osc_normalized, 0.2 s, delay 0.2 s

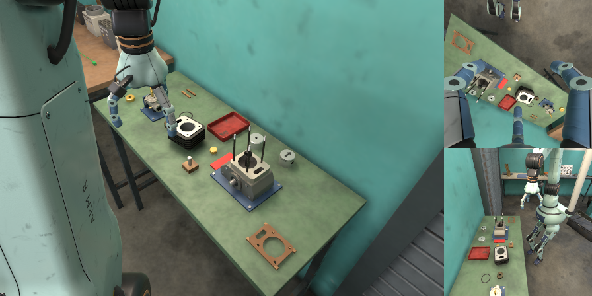R 341 164 335, -3 -1 -100, 36 93 -2, 122, tips 0 -69 147, 59 34 147, -59 34 147. Base. Camera -47 -167 712, 66 28 -70, 40 -92 0

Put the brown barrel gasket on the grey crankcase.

[0.010, -0.227, -0.139, -0.018, 0.014, -0.443, -0.36, 0.000, 0.022, 0.007, -0.080, -0.049, 0.000, 0.080, -0.049, 0.000, 0.000, 0.000, 0.000]
